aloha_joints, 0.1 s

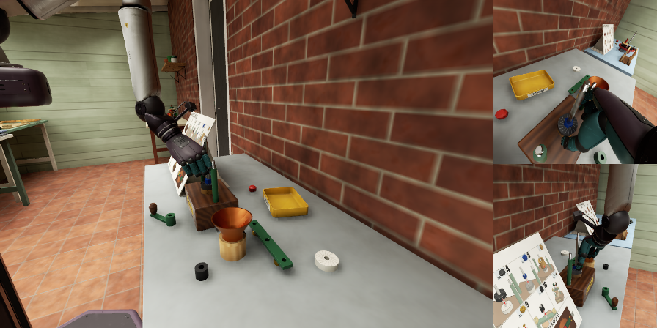R joints 23 65 -7 113 36 -37 41, 430 -281 125, 38 -2 -93, -6 -100 0, 41, tips 15 8 125, 15 85 126, 6 44 74, -10 40 66, -22 39 60. Torso joints 918. Base. Camera 93 -791 348, 67 68 -31, 71 -71 -2
[0.400, 1.141, -0.122, 1.979, 0.627, -0.647, 0.709, 0.43, 0.015, 0.008, 0.125, 0.015, 0.085, 0.126, 0.006, 0.044, 0.074, -0.010, 0.040, 0.066, -0.022, 0.039, 0.060, 0.918, 0.000, 0.000, 0.000]

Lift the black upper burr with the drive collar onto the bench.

[0.399, 1.200, -0.115, 1.932, 0.633, -0.658, 0.715, 0.42, 0.015, 0.011, 0.125, 0.015, 0.082, 0.125, 0.006, 0.044, 0.075, -0.010, 0.040, 0.066, -0.021, 0.039, 0.060, 0.918, 0.000, 0.000, 0.000]
